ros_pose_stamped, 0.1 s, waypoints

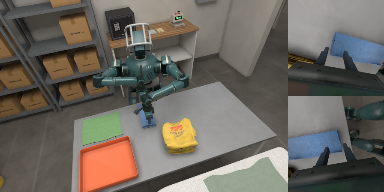R 290 -3 868, 2 1 -100, -98 -20 -2, 44. L 497 37 870, -2 0 -100, -98 -20 2, 47. Base. Camera 1266 86 1818, -74 -6 -68, 0 100 -9
right_pose: {position: {x: 0.2898, y: -0.0027, z: 0.8684}, orientation: {x: -0.775, y: 0.632, z: -0.003, w: 0.008}}
right_gripper: {position: 0.0444}
left_pose: {position: {x: 0.4966, y: 0.0367, z: 0.8704}, orientation: {x: 0.776, y: -0.631, z: -0.005, w: 0.006}}
left_gripper: {position: 0.0472}
base: {forward: 0.0000, left: 0.0000, turn_left: 0.000}

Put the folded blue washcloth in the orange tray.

right_pose: {position: {x: 0.2898, y: -0.0027, z: 0.8484}, orientation: {x: -0.775, y: 0.631, z: -0.019, w: 0.027}}
right_gripper: {position: 0.0484}
left_pose: {position: {x: 0.4966, y: 0.0367, z: 0.8454}, orientation: {x: 0.775, y: -0.629, z: -0.036, w: 0.043}}
left_gripper: {position: 0.0479}
base: {forward: 0.0001, left: -0.0004, turn_left: 0.000}
